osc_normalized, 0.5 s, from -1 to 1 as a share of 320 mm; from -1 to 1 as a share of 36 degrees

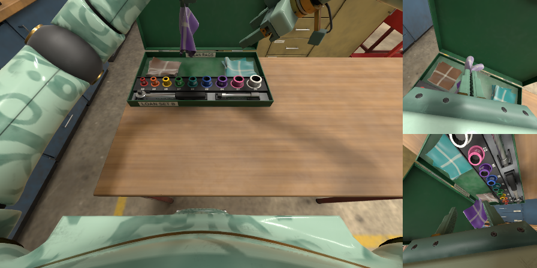R 609 -134 201, 54 46 -70, -82 46 -33, 60. L 699 47 242, 73 18 -66, 22 -98 -3, 3. Base. Head 0 60. Camera 187 0 382, 50 0 -87, 0 -100 0

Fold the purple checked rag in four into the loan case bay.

[-0.025, -0.135, -0.025, -0.183, 0.014, 0.269, -0.09, 0.012, 0.013, -0.010, 0.182, -0.024, -0.445, 1.00, 0.000, 0.000, 0.000, 0.000, 0.000]
